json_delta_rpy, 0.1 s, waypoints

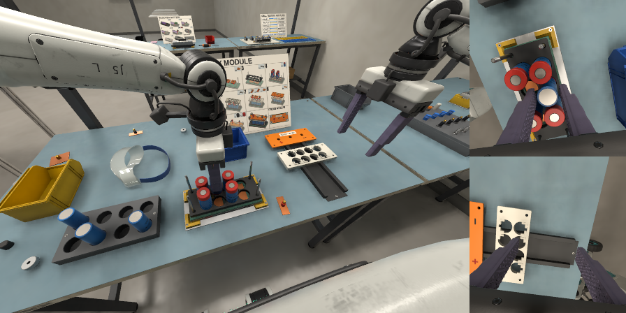R 379 -443 150, 0 0 -100, -100 0 0, 92. L 403 -45 85, 0 0 -100, 99 -13 0, 38. Base. Camera 148 -23 426, 67 -20 -71, -28 -96 0

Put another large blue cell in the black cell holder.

{"right": {"position": {"x": -0.6, "y": 0.3, "z": 0.3}, "rotation": {"roll": -0.1, "pitch": 0.1, "yaw": 0.3}}, "left": {"position": {"x": -2.3, "y": 11.0, "z": 59.5}, "rotation": {"roll": -0.1, "pitch": 0.0, "yaw": 0.0}}, "base": {"forward": -0.1, "left": 0.1, "turn_left": 0.0}}
